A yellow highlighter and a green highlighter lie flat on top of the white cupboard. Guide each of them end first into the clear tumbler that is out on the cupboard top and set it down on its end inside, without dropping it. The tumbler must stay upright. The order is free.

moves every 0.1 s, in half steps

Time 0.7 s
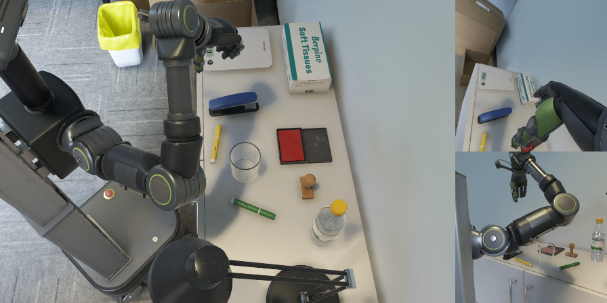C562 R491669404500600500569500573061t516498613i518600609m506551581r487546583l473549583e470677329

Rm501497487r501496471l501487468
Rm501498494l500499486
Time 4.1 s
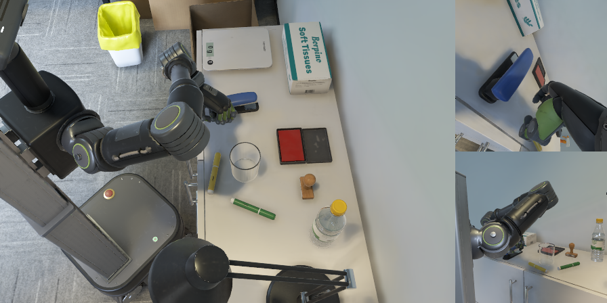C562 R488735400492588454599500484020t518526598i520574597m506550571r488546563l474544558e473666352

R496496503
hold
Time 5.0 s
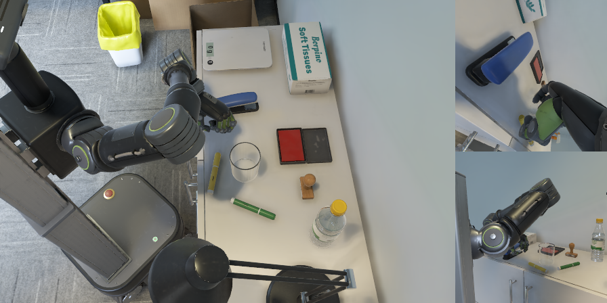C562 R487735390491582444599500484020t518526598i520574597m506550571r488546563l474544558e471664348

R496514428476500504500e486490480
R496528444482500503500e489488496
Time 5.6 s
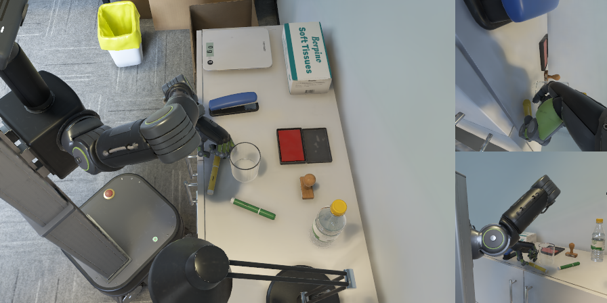C562 R486744376489573433599500484020t518526598i520574597m506550571r488546563l474544558e470662349

R498516500
R498508500
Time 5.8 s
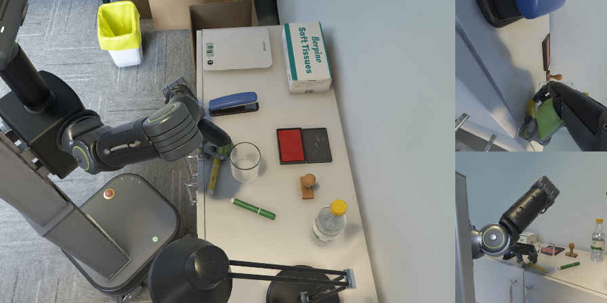C562 R486746376489573433599500484020t518526598i520574597m506550571r488546563l474544558e470662350

hold
hold
R498502502t500503500i500498500
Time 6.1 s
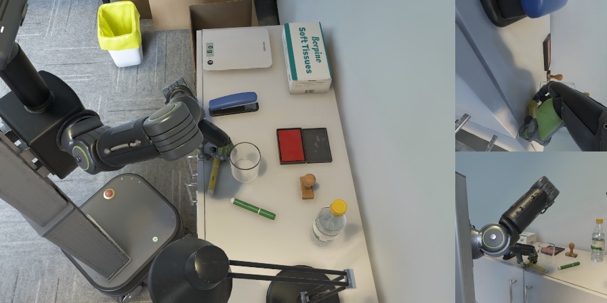C562 R486747376489573433599500484020t518526597i520574597m506550571r488546563l474544558e471662350

R498504502t500505500i500496500
hold
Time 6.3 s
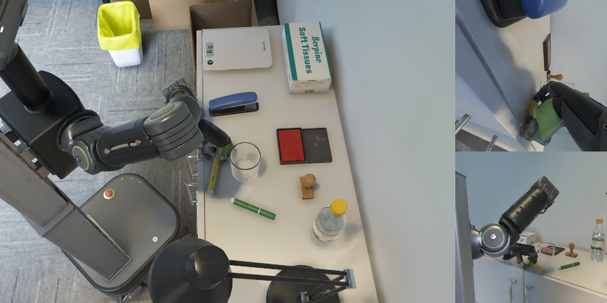C562 R486747376489573433599499484019t518527597i520574597m506550571r488546563l474544558e471662350

R500504500i501496500
Ri501495500
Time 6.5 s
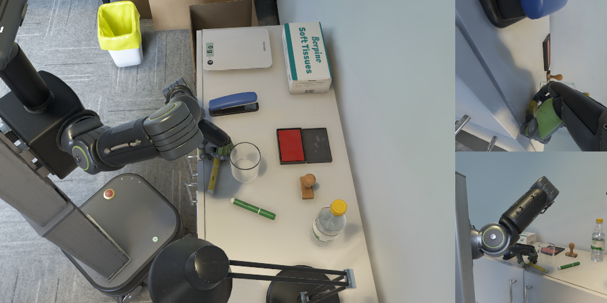C562 R487747376490573433599499484015t518530597i520573597m506550571r488546563l474544558e471662350

Rt501502500
R496504501i501495500
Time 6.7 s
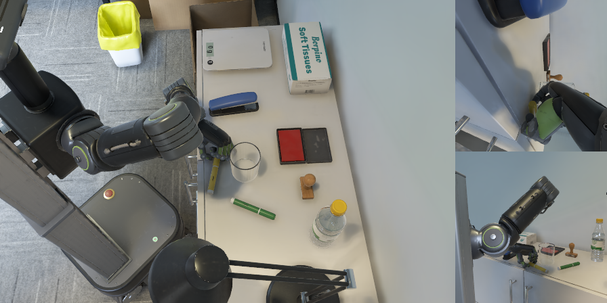C562 R487747376490573433599499484013t518531597i520571597m506550571r488546563l474544558e471662350

Rt501502500
Rt501503500i501495500
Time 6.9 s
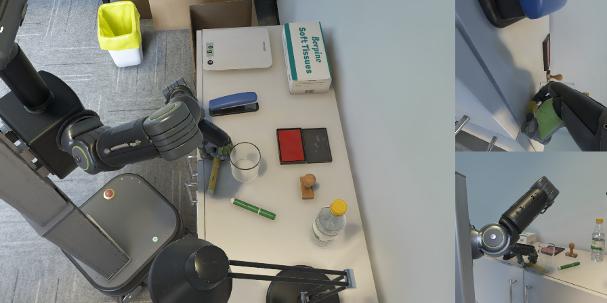C562 R487747376490573433599499484011t518532597i521569597m506550571r488546563l474544558e471662350

hold
Ri501495500
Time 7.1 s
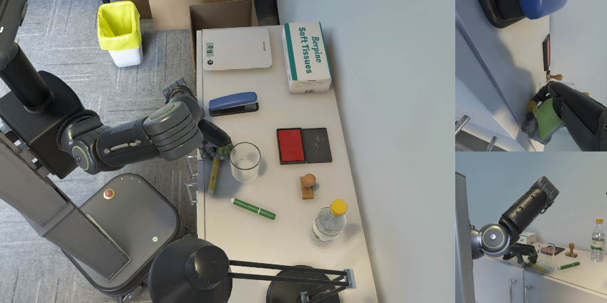C562 R487747376490573433599499484010t518533597i521568597m506550571r488546563l474544558e471662350

Rt500503500
Ri500495499
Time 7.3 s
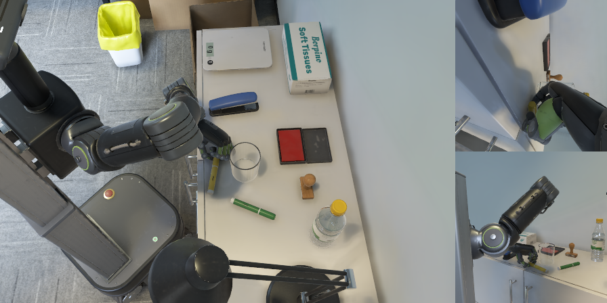C562 R487747376490573433599499484008t518534597i521566597m506550571r488546563l474544558e471662350

Rt500503500
Rt500498500i500499500
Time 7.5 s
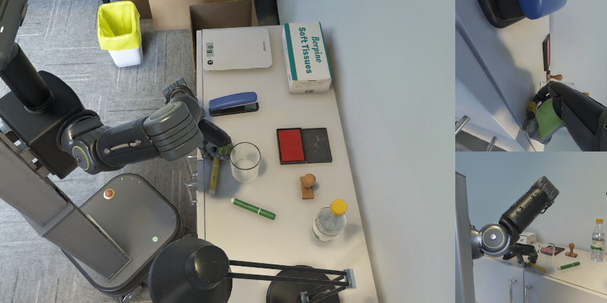C562 R487747376490573433599499484006t518535597i521566597m506550571r488546563l474544558e471662350

Rt501501499i500498499m500500499l500500499
Rt502503497i501495498m500500497r500500498l500500498
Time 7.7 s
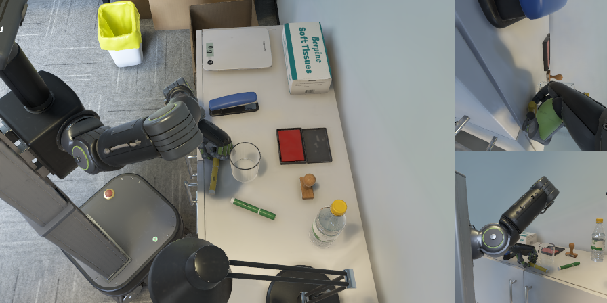C562 R487747376490573433599499484007t518534597i521566597m506550571r488546563l474544558e471662350

R490500502t502506497i501494498l501500498
R481490507m500500497r500500498l501500498
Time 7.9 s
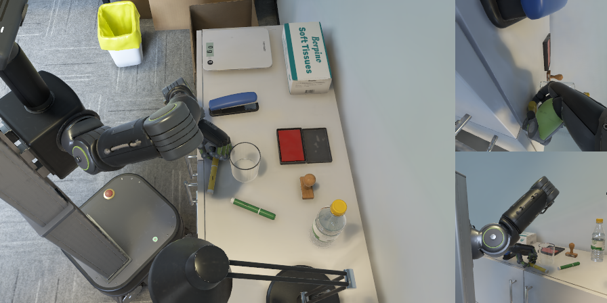C562 R486747376489573433599500484006t519535596i521565597m506550568r488547562l474544556e471662350

R478472514499506496500i501494498m500500497r500500498l501500498
R481450520502518487500t501504498i501496498r500500498
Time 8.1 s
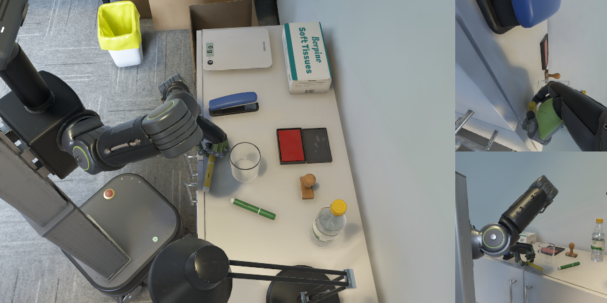C562 R483743378489574433598497481006t519535597i521564597m506550566r488547561l475544555e470661351

R493442519505526481500t500503499i500497499m500500497r500500498l500500498e473466519
R507446515506528479500t500504498i500496498r500500498l500500498e471464519
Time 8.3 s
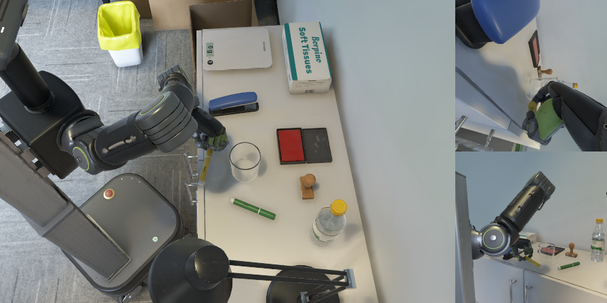C562 R483739379488575435596492473006t519535597i521564597m506550565r488547560l475544554e468658353

R518454509506530477500t500505498m500500498r500500498e471468517
R523458504506530475500t500502499i500497499m500500498r500500498l500500498e471470519
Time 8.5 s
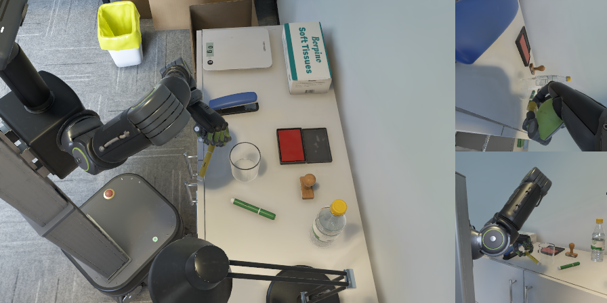C562 R485733380488579439590483461006t518535597i521564597m506550564r488546558l475544553e465655354

R527458502506530475500i500498499r500500498e474474517
R527458502506530475500r500501499l500501500e471472519
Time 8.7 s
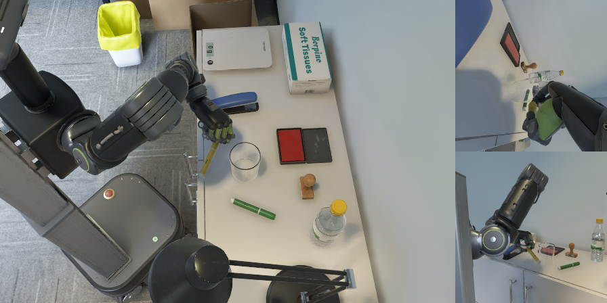C562 R488729381489581442584476451006t518535597i521564597m506550563r488547557l475544552e462652356

R528460499506530477500e469474522
R528460497506530477500t501503499i501497499m500500501e466474524
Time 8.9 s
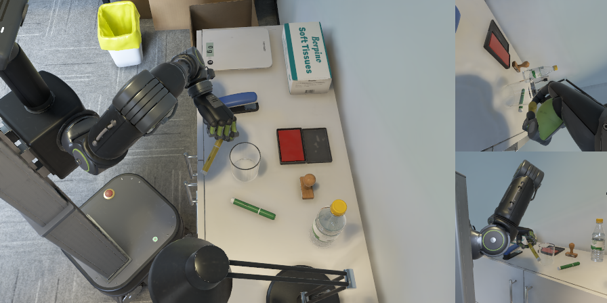C562 R492725380489583445576471441006t518535597i521564597m506550563r488547557l475545553e459649358

R530460495506530475500e468478524
R529462493506530475500e466480528
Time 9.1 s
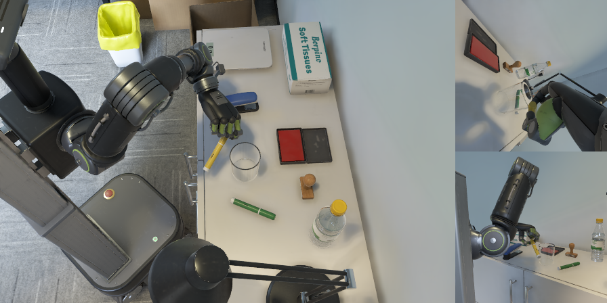C562 R495721380491585448566466433006t519535597i522564597m506550563r488547557l475545553e455647361

R529462491506530475500e470482527
R529462491506530475500e471484529
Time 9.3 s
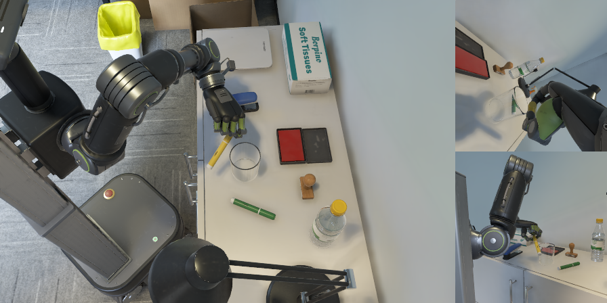C562 R498717379493587451554462425006t519535597i522564597m506550564r488547557l475545553e452645364

R529462489506530475500t500504498i500496498e475488529
R527464489506528477500t500505498m500500499r500500499l499500499e473492531
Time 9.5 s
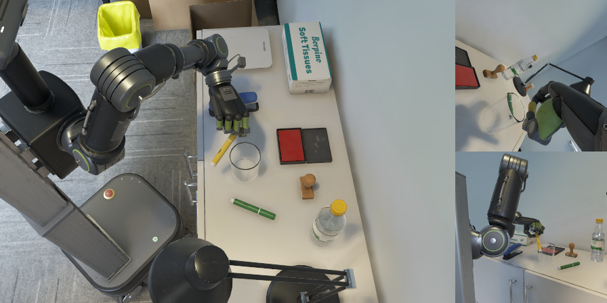C562 R501713377496588454542459419006t518535597i521564597m506550564r488547557l475545553e449644367

R526466487506530475500i500495498m500500498r500500498e477494530
R524468486506530475500t501506497e479498534
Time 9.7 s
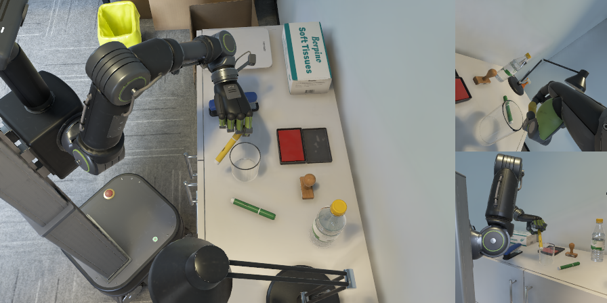C562 R504710376499590456530458414006t518535597i521564597m506550562r488547556l474545552e447643370

R524468486506530475500t501507496i501494497l500501499e485498531
R524468486506528475500e492502526
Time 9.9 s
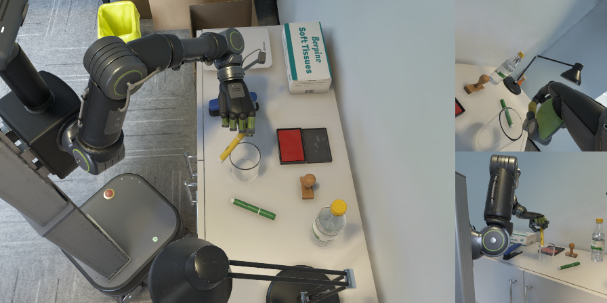C562 R506708375501590457520458411006t518535597i521564597m506550562r488547556l474545552e445643373

R522470484506530475500r500501499e493504528
R519474482506530475500e496506525
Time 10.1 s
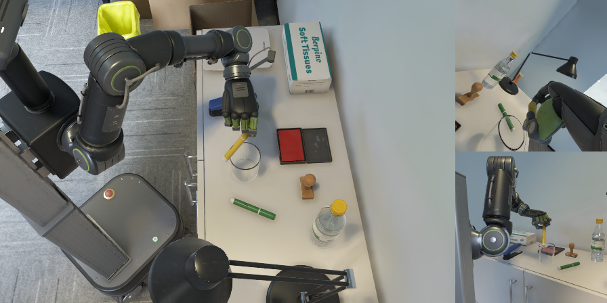C562 R509705373505591459506459409006t518535597i521564597m506550562r488548555l474546551e444643376

R517474483506530475500e503506516
R517476483506530477500
